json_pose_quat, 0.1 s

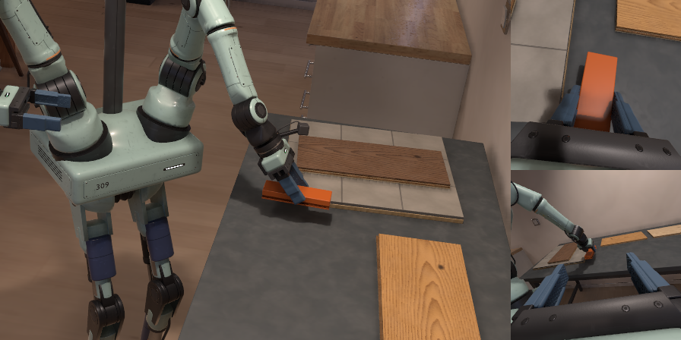R 218 -273 276, 57 82 -7, 82 -57 -5, 94. L 458 210 72, 45 41 -79, 68 -73 0, 50. Camera 1581 -835 968, -68 55 -49, 59 80 8
{"right": {"position": [0.218, -0.273, 0.276], "rotation": [0.331, -0.656, -0.323, -0.596], "gripper": 0.094}, "left": {"position": [0.458, 0.210, 0.072], "rotation": [0.115, -0.881, -0.347, -0.300], "gripper": 0.050}}

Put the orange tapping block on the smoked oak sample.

{"left": {"position": [0.459, 0.210, 0.082], "rotation": [0.116, -0.881, -0.347, -0.300], "gripper": 0.040}}
